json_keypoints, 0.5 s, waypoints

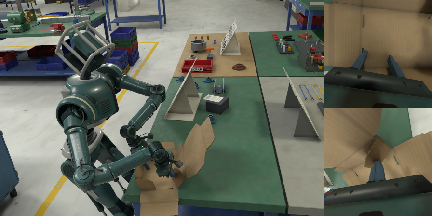R 480 -236 58, 18 38 -91, -8 -91 -40, 0. L 336 -119 18, 41 4 -91, 5 -100 -2, 59. Base. Camera 748 -1329 986, -23 86 -46, 97 21 -8
{"right": {"points": [458.1, -282.1, 166.3, 481.0, -227.2, 61.6, 479.5, -245.5, 53.6]}, "left": {"points": [287.1, -123.5, 127.8, 337.9, -157.9, 17.4, 334.0, -79.2, 19.2]}, "base": [0.0, 0.0, 0.000]}

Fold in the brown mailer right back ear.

{"right": {"points": [462.5, -275.0, 163.0, 485.6, -221.6, 57.5, 485.0, -240.7, 49.7]}, "left": {"points": [288.6, -124.2, 122.5, 338.4, -157.8, 11.3, 334.5, -78.4, 14.1]}, "base": [0.1, -0.2, 0.000]}
